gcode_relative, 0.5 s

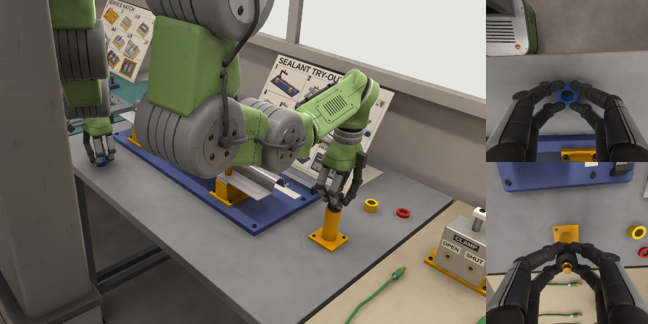R 505 -115 116, -1 0 -100, 100 1 -1, 7, tips 19 -12 146, 18 11 145, -18 10 145, -18 -12 145. L 232 518 18, -1 0 -100, 1 100 0, 7, tips 19 12 144, 18 -12 144, -18 -9 144, -18 12 145. Base. Camera -244 -629 693, 58 65 -49, 76 -65 5

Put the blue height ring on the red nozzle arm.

T1 G91 G1 X-0.7 Y0.3 Z70.4 A0.0 B0.0 C0.0 S0.0
T1 M100 (thumb) -0.7 2.0 -0.6
T1 M100 (index) 0.0 -3.3 -1.8
T1 M100 (middle) 0.0 -3.3 -1.2
T1 M100 (ring) 0.0 3.4 -1.8
T2 G91 G1 X12.2 Y-9.4 Z61.6 A0.0 B0.0 C0.0 S0.0
